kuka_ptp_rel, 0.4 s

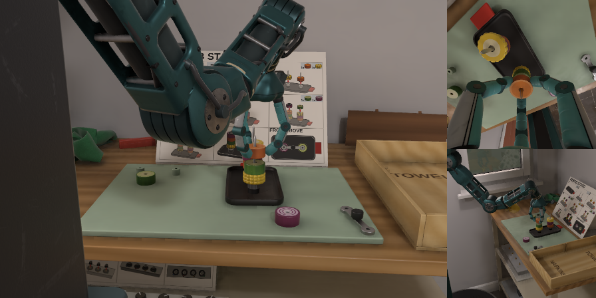R joints 31 32 89 33 -96 134, 529 -205 110, 0 0 -100, -90 -44 0, 35, tips 0 -26 152, 23 13 152, -21 12 152. Torso joints 714. Camera -232 -166 331, 96 3 -28, 3 -100 0

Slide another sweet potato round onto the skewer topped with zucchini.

PTP_REL {A1 0.00, A2 -0.55, A3 -1.05, A4 -0.07, A5 1.34, A6 -0.87}
GRIP(19.9)
SET_index({index_x 0.9, index_y -0.5, index_z 0.2})
SET_middle({middle_x 0.0, middle_y 0.0, middle_z -0.9})
